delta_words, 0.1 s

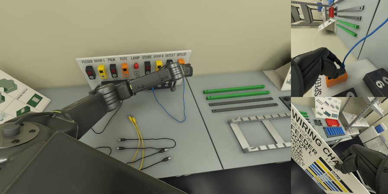R 757 261 -137, -16 98 -10, 80 19 56, 0, tips 12 34 104, 17 44 105, 3 43 104, -11 41 102, -23 41 92. L 200 505 524, -8 68 73, -99 0 -11, 1, tips 14 -29 104, 14 -49 105, 6 -38 53, -9 -36 47, -18 -35 43. Base. Head 23 54. Camera 1534, 0 81 58, 100 0 0

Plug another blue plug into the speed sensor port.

R left 1 up 1 away 1 tipaway 0t501530484i499480489m501494497r502496498l500500500 L left 5 down 1 away 10 tipaway 0 close 1t502470484i505530482m500500500r500499500l500500500 B500500500
